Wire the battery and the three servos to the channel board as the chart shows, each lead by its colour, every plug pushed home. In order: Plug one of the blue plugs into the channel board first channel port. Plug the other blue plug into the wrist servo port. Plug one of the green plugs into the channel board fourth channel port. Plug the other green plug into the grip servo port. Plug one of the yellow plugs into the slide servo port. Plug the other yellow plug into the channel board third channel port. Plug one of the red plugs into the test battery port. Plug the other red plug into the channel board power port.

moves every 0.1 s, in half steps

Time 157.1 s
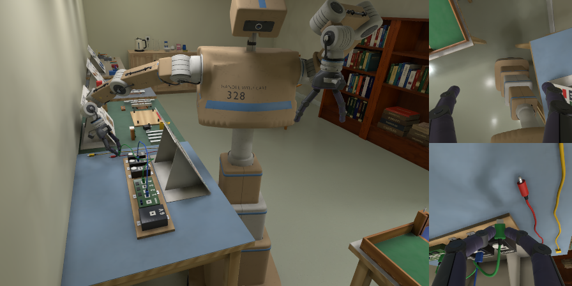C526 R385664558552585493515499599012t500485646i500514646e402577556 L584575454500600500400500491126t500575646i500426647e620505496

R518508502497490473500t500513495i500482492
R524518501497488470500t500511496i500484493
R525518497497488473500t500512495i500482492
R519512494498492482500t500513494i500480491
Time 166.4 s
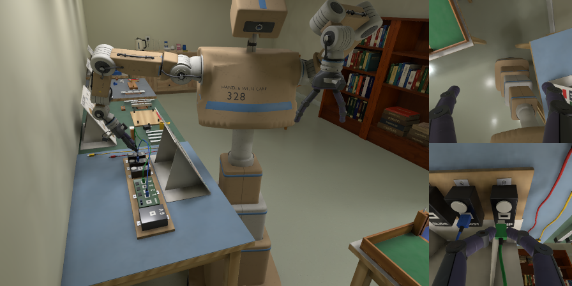C526 R408658555555582514474502596012t500486645i500515646e396549527 L584575454500600500400500491126t500575646i500426647e620505496

Rt500506498i500489496
hold
hold
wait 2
R500498502
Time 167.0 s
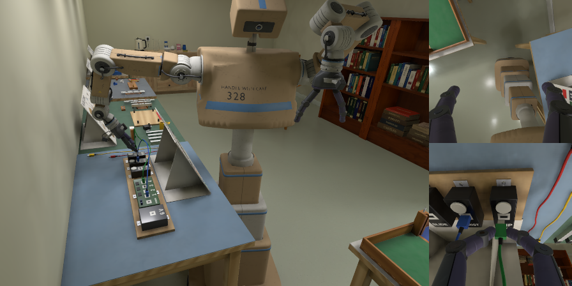C526 R408658555555582514474502596013t500485646i500515646e396549527 L584575454500600500400500491126t500575646i500426647e620505496

hold
hold
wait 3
R501500506500498500500
R501502508502496500500
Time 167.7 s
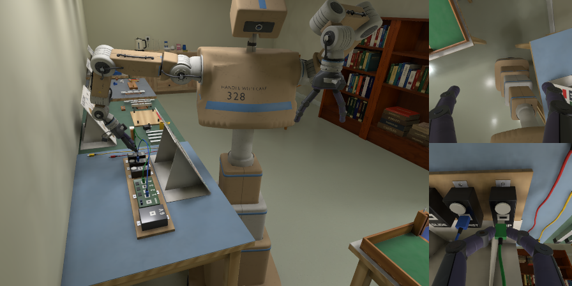C526 R408658556555582514473502596013t500485646i500515646e396549527 L584575454500600500400500491126t500575646i500426647e620505496

R499504508502496500500
R500502504
hold
R502498502
hold
R502498502
hold
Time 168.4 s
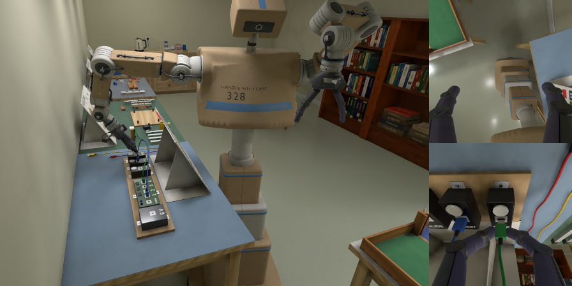C526 R408659556555582516472501596013t500485646i500515646e396550527 L584575454500600500400500491126t500575646i500426647e620505496

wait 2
R504498502
R504500502
R504502504
hold
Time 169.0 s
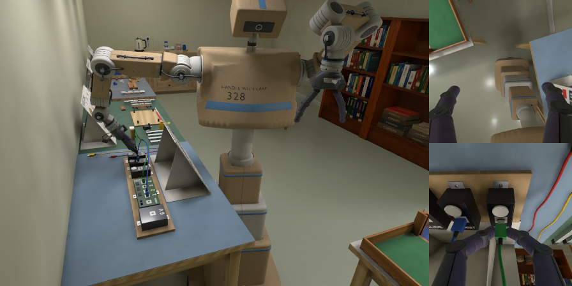C526 R408660557555582516472501596013t500485646i500515646e396551527 L584575454500600500400500491126t500575646i500426647e620505496

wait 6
R502496500
hold
R502498502
R502500502
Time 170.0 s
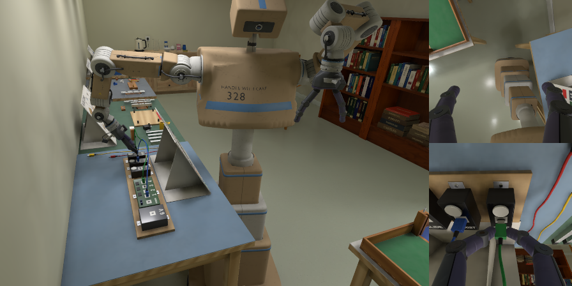C526 R408660556555582516472501596013t500485646i500515646e396551527 L584575454500600500400500491126t500575646i500426647e620505496

R502502502
R502504502
R504504502
hold
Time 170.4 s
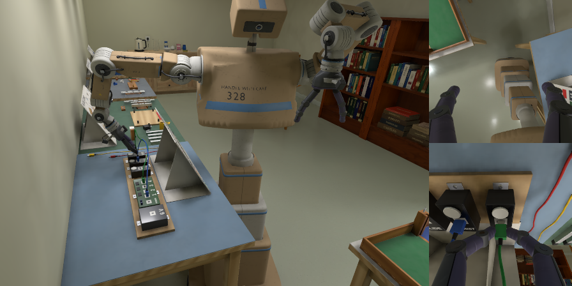C526 R408661557555582516472501596013t500485646i500515646e396552527 L584575454500600500400500491126t500575646i500426647e620505496

Rt500509496i500486494
Rt500511495i500484493
Rt500513495i500481492
Rt500515494i500478490
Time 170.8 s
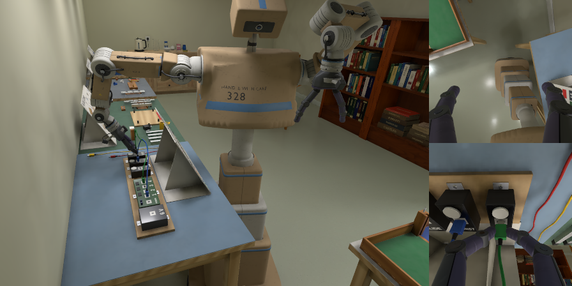C526 R408661557555582516472501596012t500486645i500514646e396552527 L584575454500600500400500491126t500575646i500426647e620505496

R502502502t500517492i500476488
R502506502
R502508502
R502508502
hold
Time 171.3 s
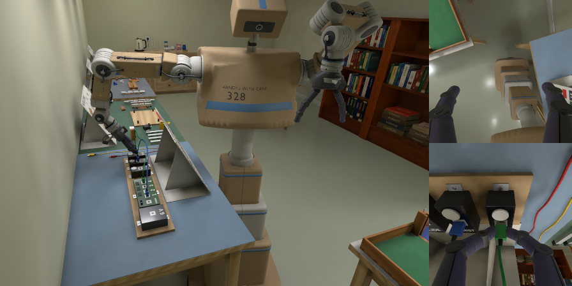C526 R408662556555582516472501596012t500486645i500514645e396553528 L584575454500600500400500491126t500575646i500426647e620505496

hold
R502506502
hold
R502508502
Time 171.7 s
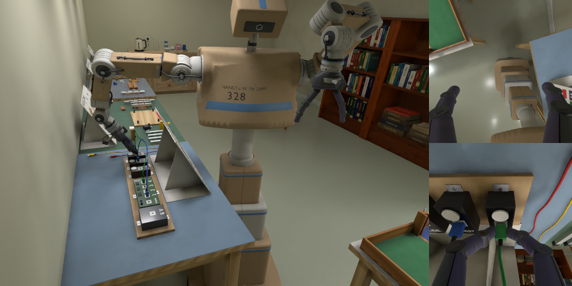C526 R408662556555582516472501596012t500486645i500514645e396553528 L584575454500600500400500491126t500575646i500426647e620505496

R502510504
R502512504
R502510502500500502500
hold
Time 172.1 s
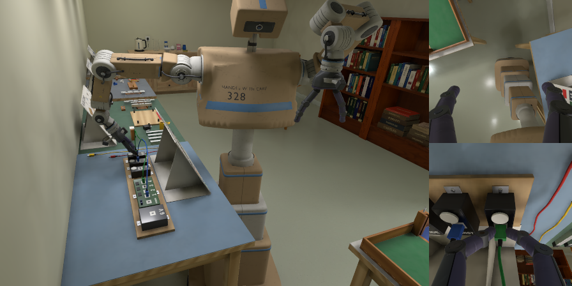C526 R408663557555582516472501596012t500486645i500514645e396554528 L584575454500600500400500491126t500575646i500426647e620505496

hold
hold
R502502504
R500498504
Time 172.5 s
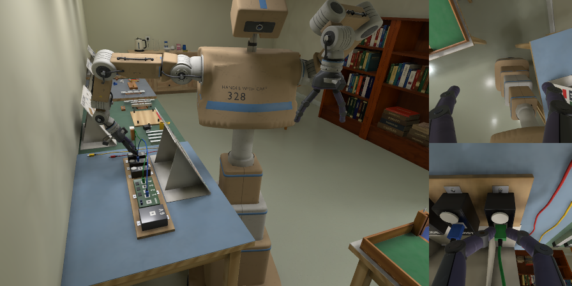C526 R408663557555582516472501596012t500486645i500514645e396554528 L584575454500600500400500491126t500575646i500426647e619505496

R500496504
R500494502
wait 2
Rt500513495i500482493
Rt500504499i500494498
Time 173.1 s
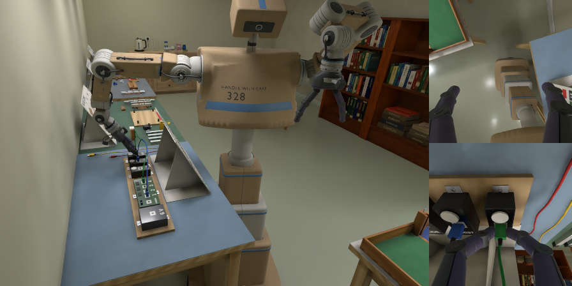C526 R408663557555582516472501596012t500485645i500514646e396553528 L584575454500600500400500491126t500575646i500426647e620505496

Rt500499500i500501500
Rt500497500i500503500
Rt500495500i500505500
Rt500494500i500506500
hold
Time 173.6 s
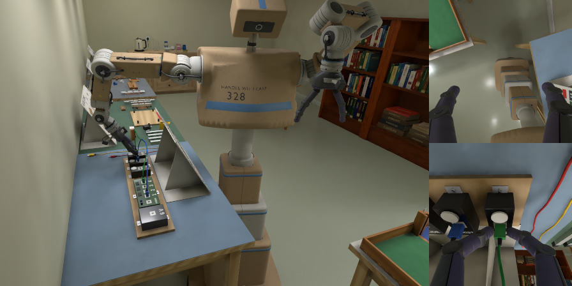C526 R408662557554582516472501596022t500480646i500519646e396553528 L584575454500600500400500491126t500575646i500426647e620505496

Ri500503501
R502496502
R492488497
R481476494
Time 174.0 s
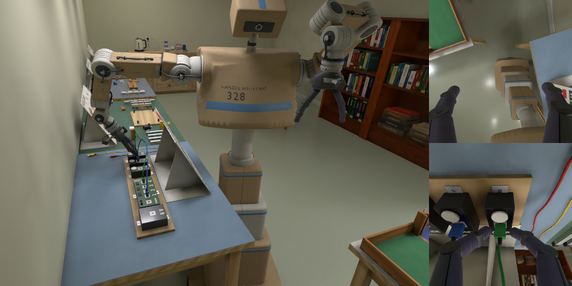C526 R407662556554583516472501596028t500477646i500522647e396552528 L584575454500600500400500491126t500575646i500426647e620505496

R465456490500504502500
R455446491500506504500
R466458494498506502500
R488482501
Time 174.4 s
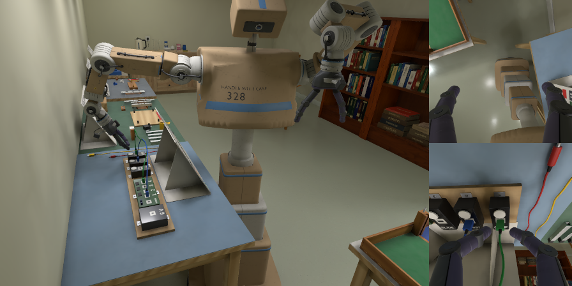C526 R399653554553583514474501597028t500477646i500522647e396547527 L584575454500600500400500491126t500575646i500426647e620505496

hold
R504498502500500500500
hold
hold
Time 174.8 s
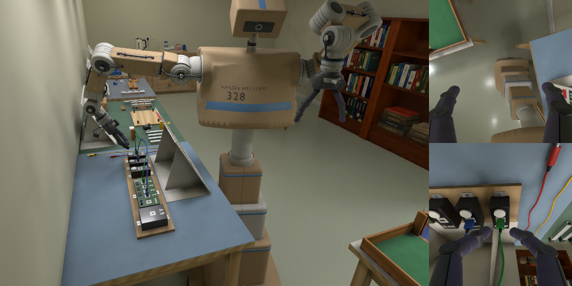C526 R399653554554583513475501597028t500477646i500522647e396547527 L584575454500600500400500491126t500575646i500426647e620505496

R491492505496508514500i500499500
R481484508495516526500t500504499i500494498
R475476511495522532500t500500501i500499500
R479472512495524532500t500501500
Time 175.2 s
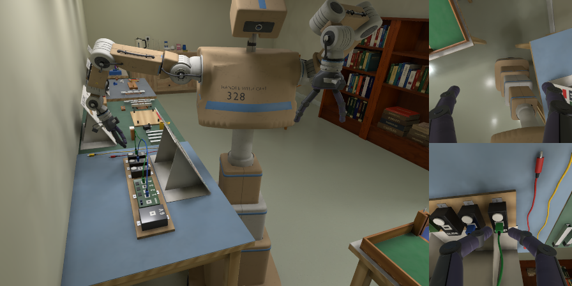C526 R395651555542590507484500599023t500479646i500519646e397543527 L584575454500600500400500491126t500575646i500426647e620505496

R481474512496524532500
R482478514499526530500
R486482515499526530500
R490484515499528528500
